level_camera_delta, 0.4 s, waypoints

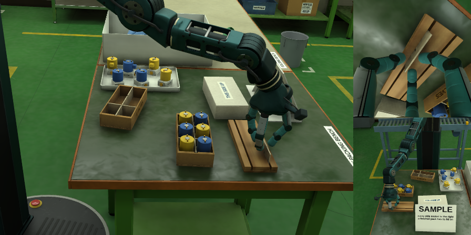R 251 546 874, 0 100 0, -100 0 -8, 27, tips 0 -22 152, 19 11 152, -19 11 153. Base. Camera 586, 3 49 87, 100 -7 0

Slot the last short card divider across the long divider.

R499500499500500500489t500505500i496497500m505497500
